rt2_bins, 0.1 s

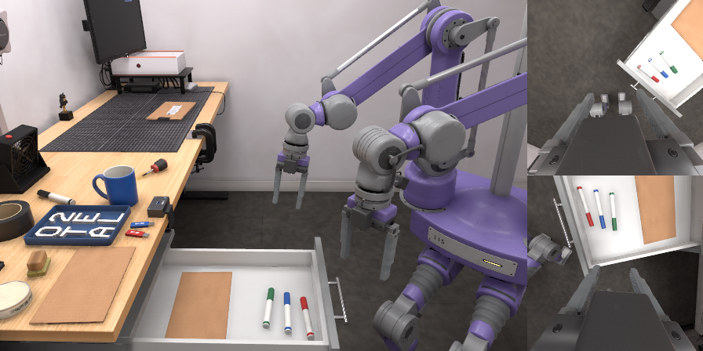R 304 -394 248, 15 -2 -99, 48 -87 9, 56. L 440 -58 304, 0 0 -100, 0 -100 0, 80. Camera 1007 260 801, -61 -65 -44, -73 69 -1

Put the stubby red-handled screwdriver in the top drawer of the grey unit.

0 129 111 136 130 123 123 58 128 128 128 128 128 128 0
